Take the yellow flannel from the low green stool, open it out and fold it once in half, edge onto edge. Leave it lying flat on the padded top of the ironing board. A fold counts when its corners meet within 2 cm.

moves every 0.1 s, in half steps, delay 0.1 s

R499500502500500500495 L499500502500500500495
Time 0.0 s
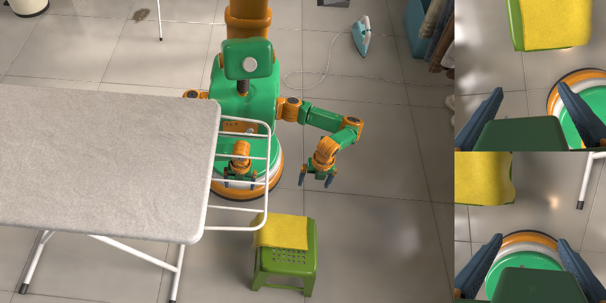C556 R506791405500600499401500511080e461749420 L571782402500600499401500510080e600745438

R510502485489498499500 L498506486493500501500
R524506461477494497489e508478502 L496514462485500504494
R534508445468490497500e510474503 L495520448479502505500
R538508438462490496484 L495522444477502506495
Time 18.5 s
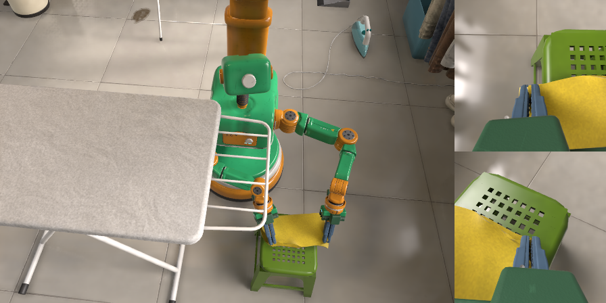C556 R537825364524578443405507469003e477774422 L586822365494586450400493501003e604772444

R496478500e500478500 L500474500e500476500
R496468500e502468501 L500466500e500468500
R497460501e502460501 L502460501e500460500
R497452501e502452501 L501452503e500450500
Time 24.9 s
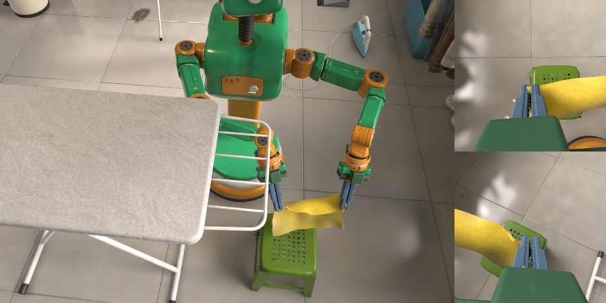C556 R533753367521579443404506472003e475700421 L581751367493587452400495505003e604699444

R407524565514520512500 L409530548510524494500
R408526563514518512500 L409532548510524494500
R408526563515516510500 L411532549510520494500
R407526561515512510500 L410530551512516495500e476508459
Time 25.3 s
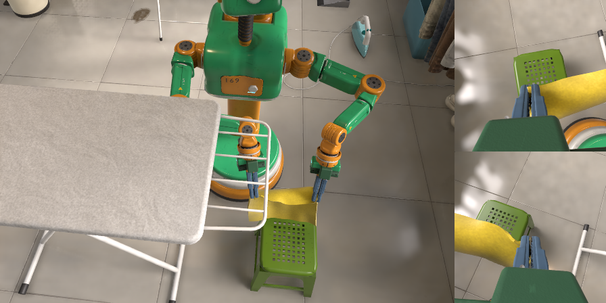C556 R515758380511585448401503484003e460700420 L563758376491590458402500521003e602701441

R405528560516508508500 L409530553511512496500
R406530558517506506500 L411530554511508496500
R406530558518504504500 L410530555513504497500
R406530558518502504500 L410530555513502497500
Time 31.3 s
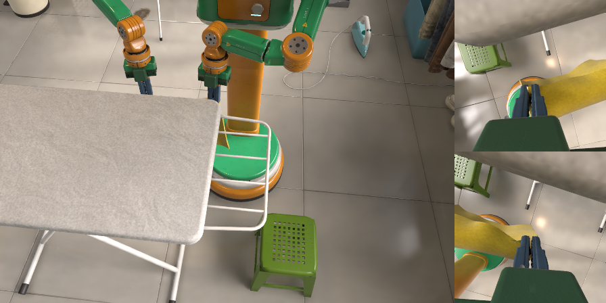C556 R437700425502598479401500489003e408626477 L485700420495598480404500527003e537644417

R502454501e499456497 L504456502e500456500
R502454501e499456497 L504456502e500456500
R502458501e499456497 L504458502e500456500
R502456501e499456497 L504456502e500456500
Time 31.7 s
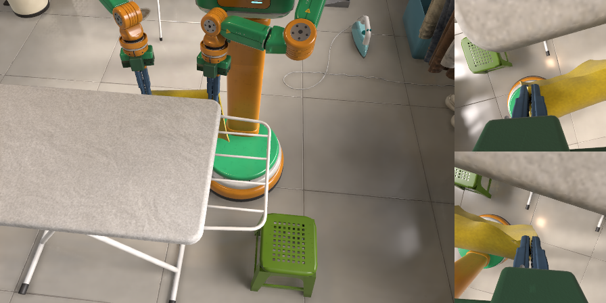C556 R438691425502598479401500489003e408617477 L485691420494598480404500527003e537635417

R503454499e499456497 L504454502e500454500
R503456499e499458497 L504456502e500456500
R502460501e499458497 L504462502e500458500
R502466501e500458496 L504466502e499460502
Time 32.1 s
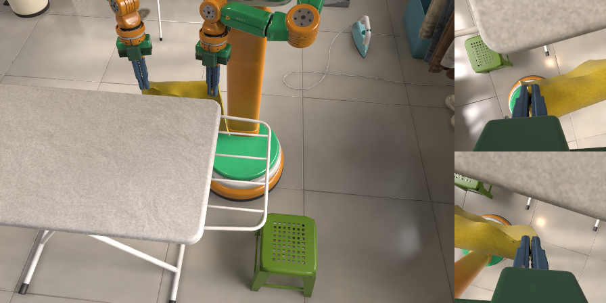C556 R438682425502598479401500489003e408608477 L485682420495598480404500527003e537626417

R502472501e499462493 L504472502e501466503
R502478501e500474496 L504480502e502476501
R502484501e501484498 L504486500e500484500
hold
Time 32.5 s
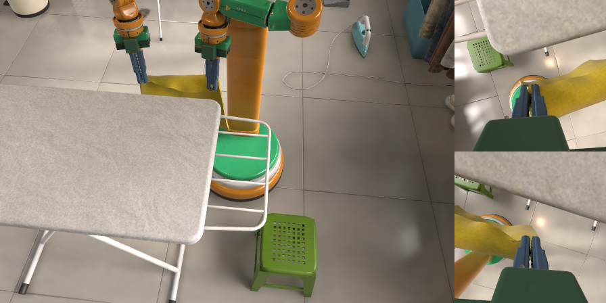C556 R438677425502598479401500489003e408601476 L485677420495598480404500527003e537619417

L504496502
hold
hold
hold
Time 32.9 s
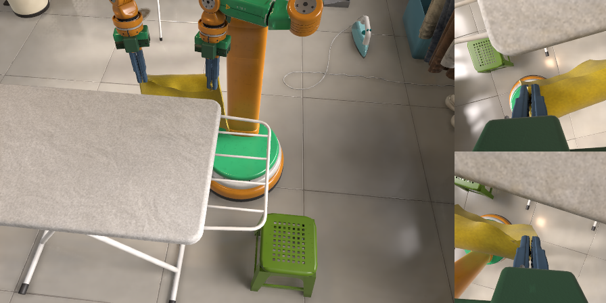C556 R438676425502598479401500489003e408600476 L485677420495598480404500527003e537618417

hold
hold
hold
hold
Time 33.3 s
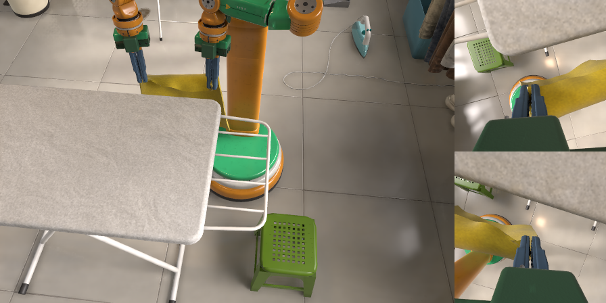C556 R438676425502598479401500489003e408600476 L485676420495598480404500527003e537618417

hold
hold
hold
hold
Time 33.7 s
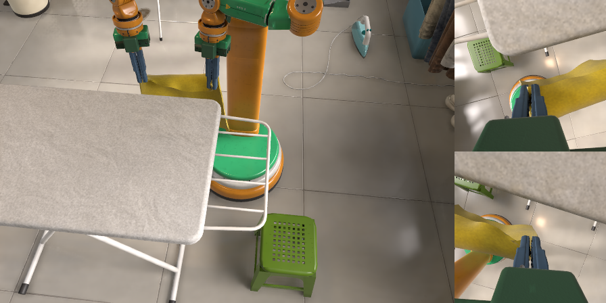C556 R438676425502598479401500489003e408600476 L485676420495598480404500527003e537618417

R497476487500508500500 L499476488
R495454470499516502500 L494452472
R493448456495518502500 L489446459495500502500
R490452444491514500500 L487452446489502504500
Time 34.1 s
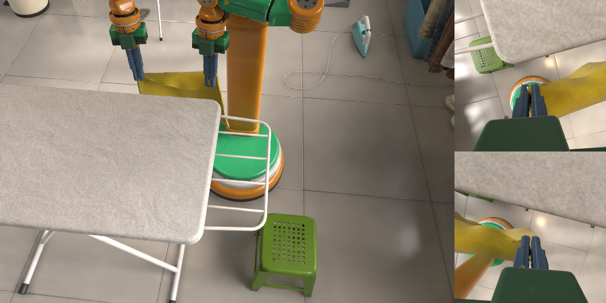C556 R437670421501598479400500496003e408599475 L484670416495598480404500527003e537615416

R488462429487510500500 L486462430484502505500
R487470415481508502500 L484470416479500505500
R484478403477504502500 L483478404474500507500
R483484395474502503500 L482482397470502510500
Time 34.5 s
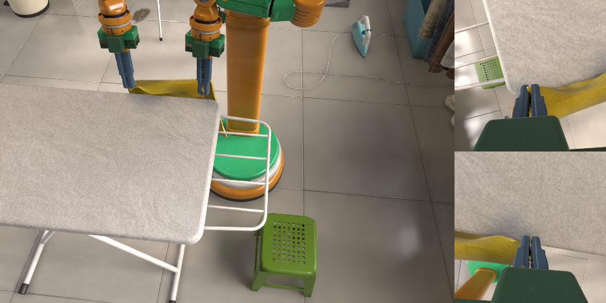C556 R434663405499595470400500503003e408598468 L481663401492595469404500527003e537610415

R483488395476502504500 L483488395468504511500
R483492395479502503500 L486492394465506512500e502492496
R486498394479500501500 L488498395465506512500
R487502393481500502500 L488502395464508513500
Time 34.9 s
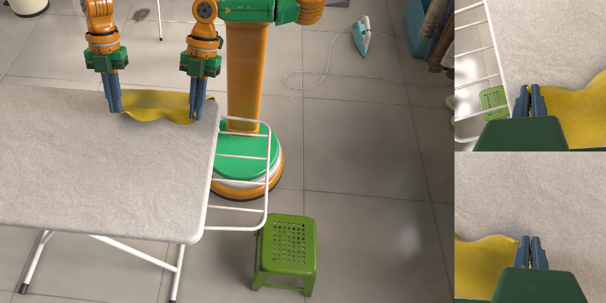C556 R430661384499590457400501504003e411598457 L477661379485585450404500529003e537608414

R488504395483500503500e533504434 L488504395464510513500
R488504395485500504500 L489506396464510513500
R487504393485502504500 L489506396462508513500
R489506401485502504500 L489506405465508512500
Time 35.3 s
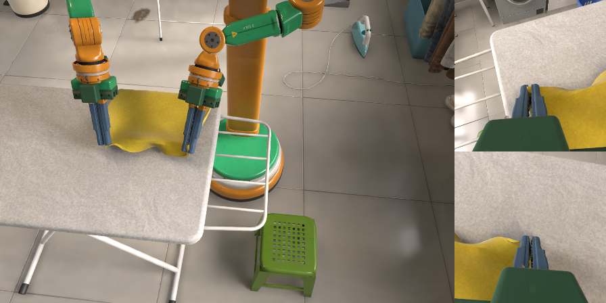C556 R428663362499586449400501503003e418599443 L474663357475570433406499534003e537611415

R493502438 L494502441476508508500
R497498479 L501498480
hold
hold
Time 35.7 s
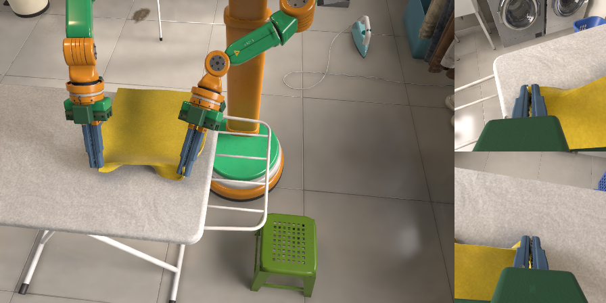C556 R426663350498583445400500503003e426602435 L473664346469559425407500538003e533615418

hold
hold
R504462509497500501500 L504460509508496497500
R504422518 L507420517514494494500
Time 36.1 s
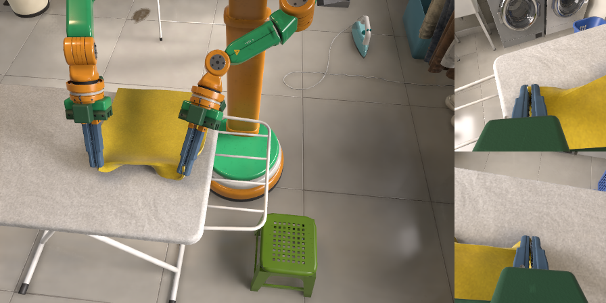C556 R426663351498583444400500503003e426602434 L473663346470559425407500537003e533615418

R505402525497500501500 L508400524518494491500e499430484
R507402526497500501500 L506398523517494493500e492428494
R508404520 L505402521513494496500
R507404513 L505404516509496496500
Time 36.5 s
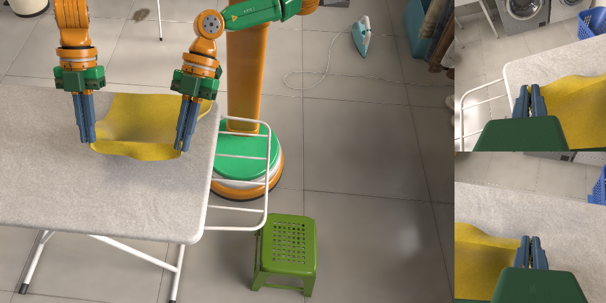C556 R427643355497581442400499503003e420594440 L473643350476569432406500533003e534602415

R504406509500500500500 L504406509504500497500
R504408506 L503408508500502500500
R503406504 L502406505495504502500
R504406500502500501500 L503408504492506503500
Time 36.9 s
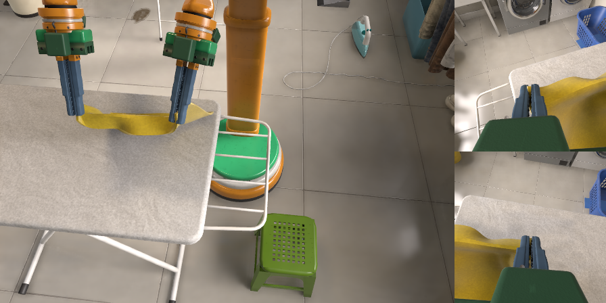C556 R427624357498582442400500503003e421587441 L473624352477572434406500533003e532591415

R504408500 L504408502490506502500
R504414500502502501500 L504414500492506503500
R502444501 L504444502494504504500
hold
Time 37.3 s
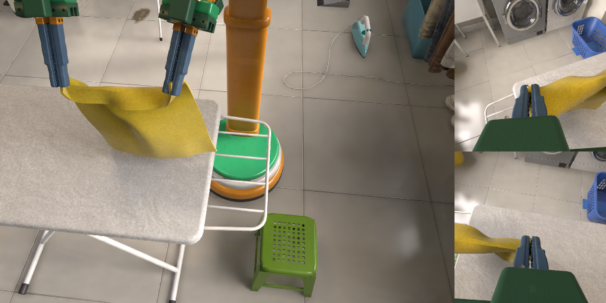C556 R427606356499583444400501503003e427579437 L473606352473568432407500537003e531583418

R502498501499500502500
hold
hold
hold
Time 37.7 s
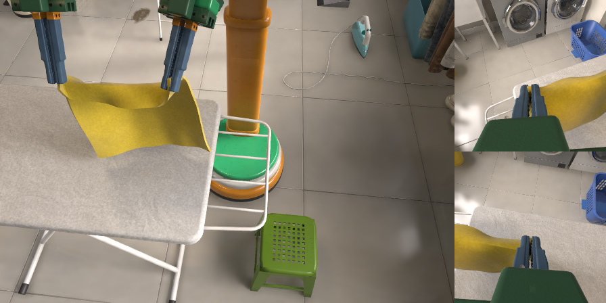C556 R427605356498583444400500503003e429577437 L473605351473567431407500537003e532582418

L504498504
R504498504
R506498505
hold
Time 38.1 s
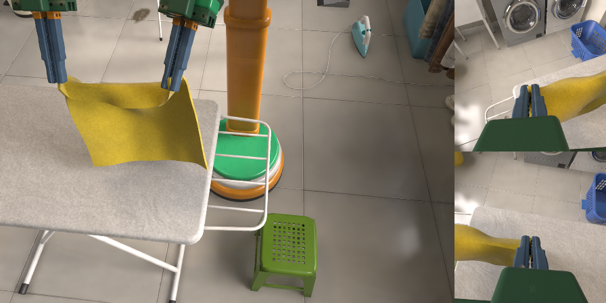C556 R427605356498583444400500503003e429577437 L473605351473567431407500537003e532582418

hold
hold
hold
hold
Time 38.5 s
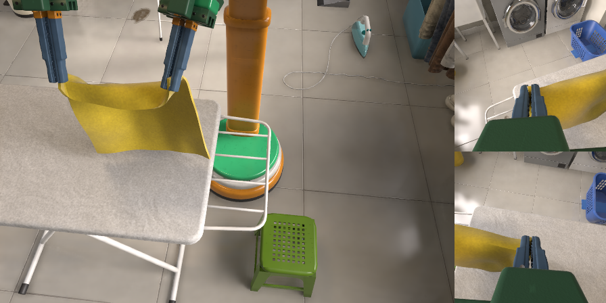C556 R428605356498583444400500503003e429577437 L473605351473567431407500537003e532582418

hold
hold
hold
hold
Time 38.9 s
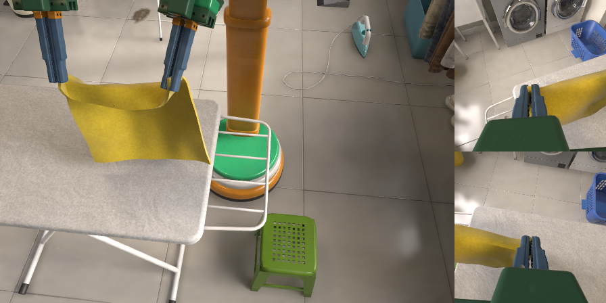C556 R428605356498583444400500503003e429577437 L473605351473567431407500537003e532582418

hold
hold
hold
hold
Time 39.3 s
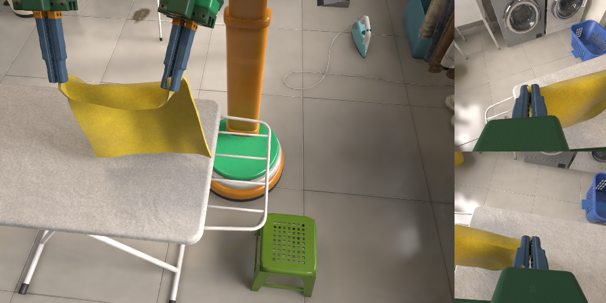C556 R428605356498583444400500503003e429577437 L473605351473567431407500537003e532582418

hold
hold
hold
hold
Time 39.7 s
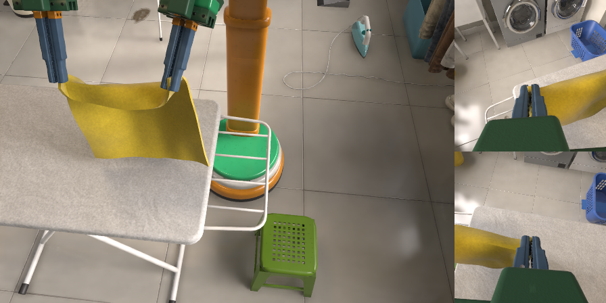C556 R428605356498583444400500503003e429577437 L473605351473567431407500537003e532582418

hold
hold
hold
hold
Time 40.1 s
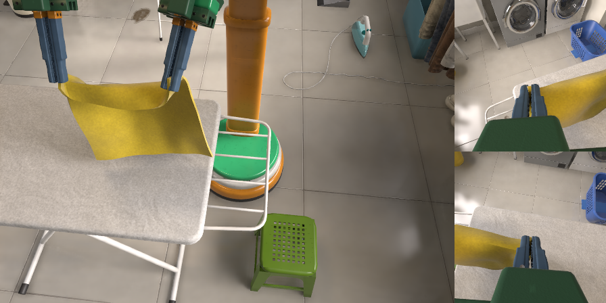C556 R428605356498583444400500503003e429577437 L473605351473567431407500537003e532582418

hold
hold
hold
hold
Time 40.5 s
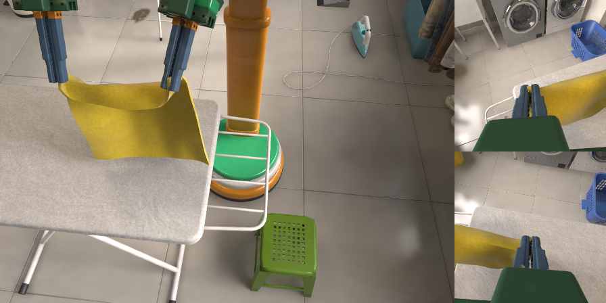C556 R428605356498583444400500503003e429577437 L473605351473567431407500537003e532582418

hold
hold
hold
hold
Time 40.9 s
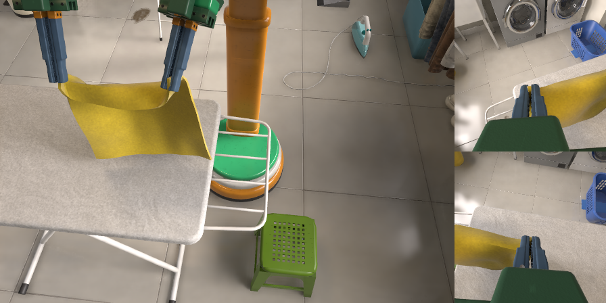C556 R428605356498583444400500503003e429577437 L473605351473567431407500537003e532582418

hold
hold
hold
R494510526503502499500e481500515 L496514522504498497500
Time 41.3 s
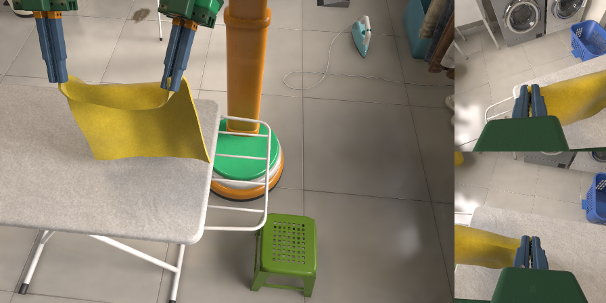C556 R428605356498583444400500503003e429577437 L473605351473567431407500537003e532582418

R484520546506502501500 L487528543509496496500
R481528555509500500500 L487536556514494494500
R485530557510500498500 L492538556519492494500
R496534556512500499500 L499540555521492493500
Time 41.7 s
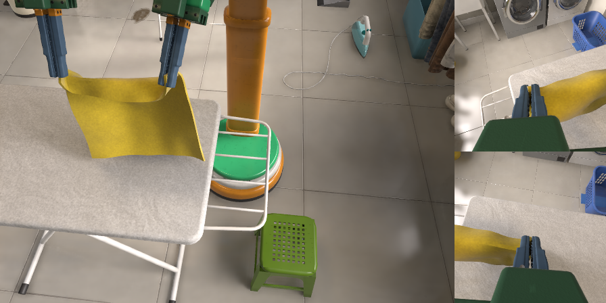C556 R424609364498585447400500504003e423578442 L470610359477572435406501534003e529583418

R504538555512500499500 L506540555521492493500
R508540555512500499500 L513540555521494493500
R510544561512500499500 L513542560523496494500e496504500
R511544564512500499500 L512544562524498492500
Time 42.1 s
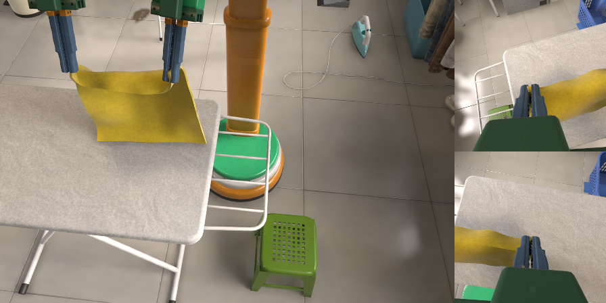C556 R424617375497588452400499504003e417582450 L471619370484582445404500529003e527584419

R510544565510500498500 L512544562524498492500
R509544563510500498500 L509544563523500494500
R509544563510500498500 L510544561521500495500
R510544561510500498500 L512546562519500494500
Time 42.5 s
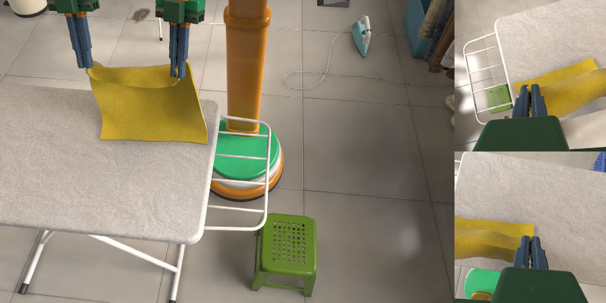C556 R425626387498590457400499504003e412587458 L472628382488590459404500528003e527586419

R512544562510500498500 L513546560516498495500
R512546562510500498500 L513546560513500496500
R509546563509500500500 L512546562513500497500
R509544563509500500500 L510544561511500496500
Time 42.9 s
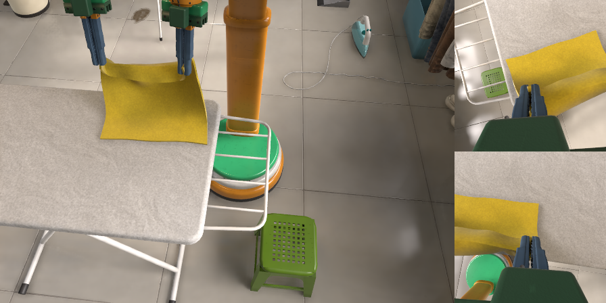C556 R427636399498592462400500504003e409592467 L473638394491594468404501528003e528592417

R509542558508498497500 L510542556511500496500
R506526537505500498500 L506528537
hold
hold
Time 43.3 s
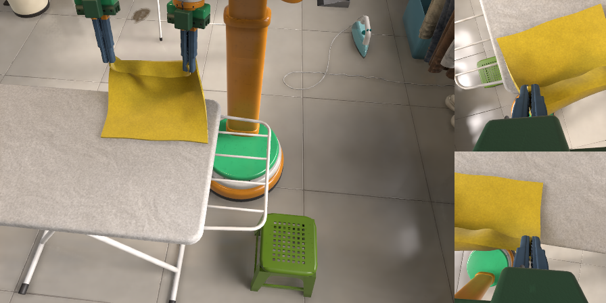C556 R428643409499594465400500504003e408596475 L474645404493596473404501528003e529597416

L504500500
hold
hold
hold
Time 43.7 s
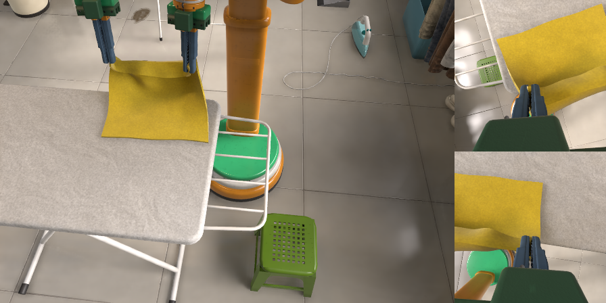C556 R428643408499594466400500504003e408596475 L474645403493596473404501528003e529597416

hold
R502500501 L505500503
R500500500
L505500503
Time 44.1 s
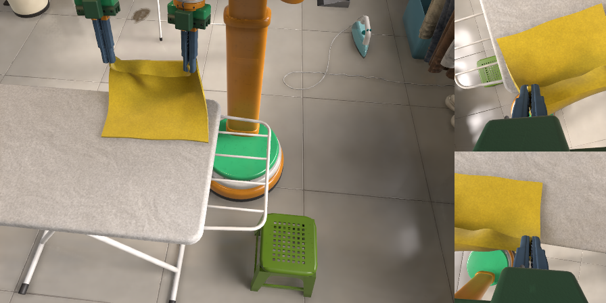C556 R427643408499594466400500504003e408596475 L475645403493596473404500528003e529597416

hold
hold
R502512474495498502500 L504510479495500502500
R500526446490498502500 L503520454492500503500e510500494
R499532435488500501500e502496479 L501524440489500504500e509504496
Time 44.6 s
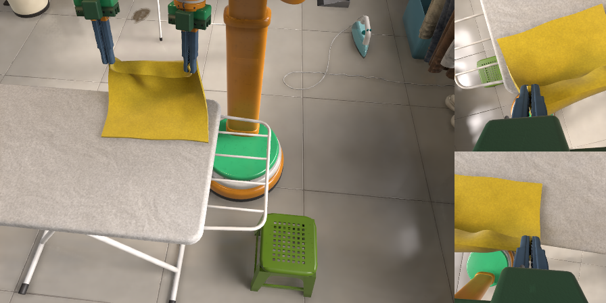C556 R427644406499593465400500504003e408596474 L475645402492596472404501528003e530598416

R499530435486500502500e503496468 L502524438487500504500
R499528439486500502500 L502524443487500504500
R500528442486500502500 L503526445487500504500
R501526445487500500500 L503526445487500503500
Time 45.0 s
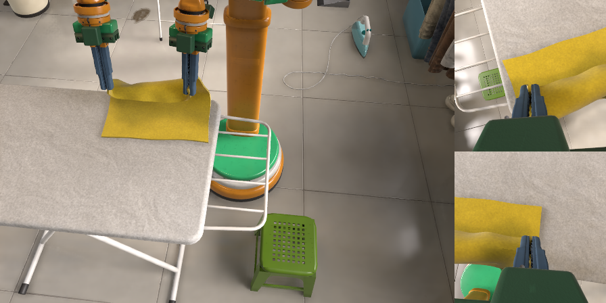C556 R427650392499591458400500503003e409595465 L474651390490593465404500528003e531599415

R502526447487500500500 L503526445489500504500
R500528451488500501500 L503526450489500504500
R501528458488500501500 L504528455489500504500
R501526471490500502500 L504526470492500503500
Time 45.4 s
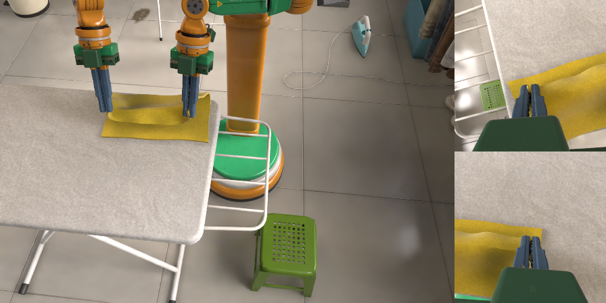C556 R427656381499587451400500502003e411596458 L474657378488590459404500527003e531603416

R501526485490502502500 L504526484495500502500
R501526494493502501500 L503526495
R502524501496500500500 L504526500
R501516503497500501500 L504516502
